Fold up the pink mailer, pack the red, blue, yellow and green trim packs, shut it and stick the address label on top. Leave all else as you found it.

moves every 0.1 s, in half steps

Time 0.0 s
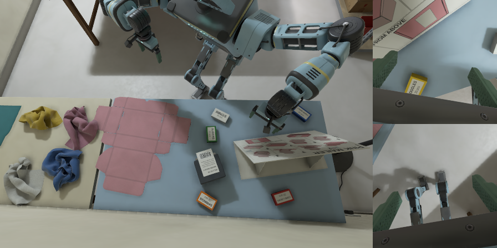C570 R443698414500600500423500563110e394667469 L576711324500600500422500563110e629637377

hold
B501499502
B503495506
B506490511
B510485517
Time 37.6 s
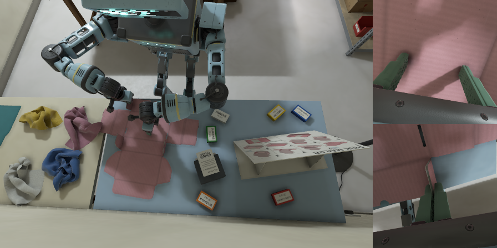C570 R408730363503598521401500514002e341673392 L439743333486599502516500599079e522686348

R494496451530504495500
R494504448524506495500e534508472
R495514446518506498500e536510473
R498524446514508499500e537518474
R497534448511508500500e537518477
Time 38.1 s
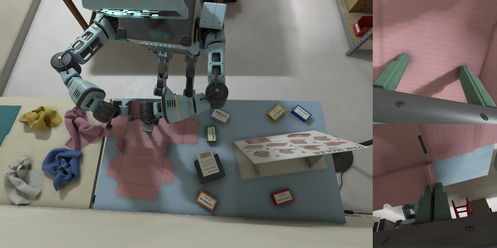C570 R407729353507587549401500513003e352677384 L439743332486599502516501599079e522686348

R497542453508508500500e535522480
R499546463504506501500
R500548473500506503500
R501548482497506503500
R501544490
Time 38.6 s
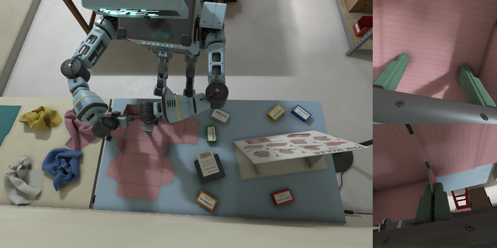C570 R405733344509581558401501515003e361681379 L439743332486599502517500599079e522686348

R503538497
hold
hold
hold
L503508500501492499500
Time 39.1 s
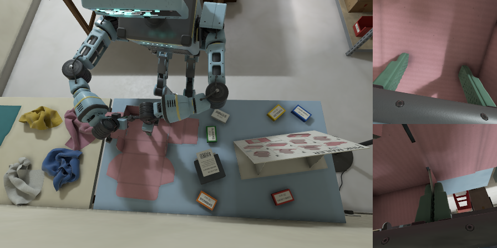C570 R405734343509582557401501515002e362681379 L439743332486599502517500599079e522686348

L504488496501484499491
L504448493499486499500
L500412500499494501476
L498406520500498508500
L495422541502500515489e524466500
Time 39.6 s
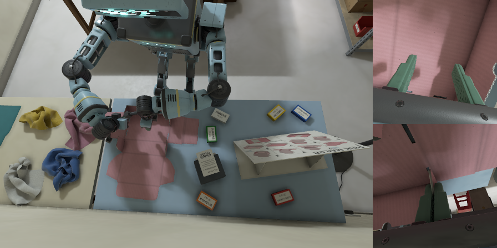C570 R405734343510582557401501515002e362681379 L439728334484599501508500600056e524679348

L490454567502500518500
L485486584502500518491
L475522572502500518500
L464546548503500517490
L460558526
